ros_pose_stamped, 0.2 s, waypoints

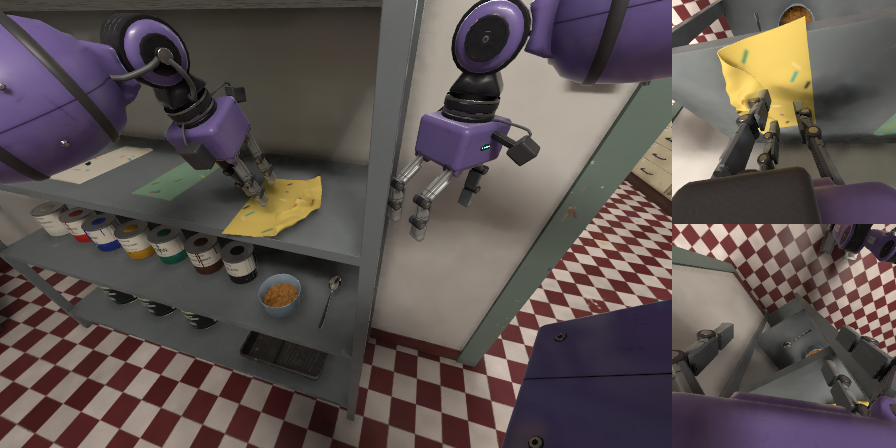R 436 -361 971, 0 0 -100, 0 100 0, 128. L 673 -114 979, 18 -38 -91, 68 71 -16, 30. Camera 213 -41 1232, 68 -38 -62, -48 -87 0
right_pose: {position: {x: 0.4356, y: -0.3614, z: 0.9711}, orientation: {x: 0.001, y: 1.000, z: -0.001, w: 0.001}}
right_gripper: {position: 0.1279}
left_pose: {position: {x: 0.6727, y: -0.1139, z: 0.9793}, orientation: {x: 0.350, y: 0.912, z: -0.147, w: 0.153}}
left_gripper: {position: 0.0296}

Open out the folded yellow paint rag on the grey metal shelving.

right_pose: {position: {x: 0.4357, y: -0.3615, z: 0.9710}, orientation: {x: 0.001, y: 1.000, z: 0.000, w: 0.001}}
left_pose: {position: {x: 0.6821, y: -0.1238, z: 0.9713}, orientation: {x: 0.335, y: 0.931, z: -0.100, w: 0.110}}
left_gripper: {position: 0.0236}
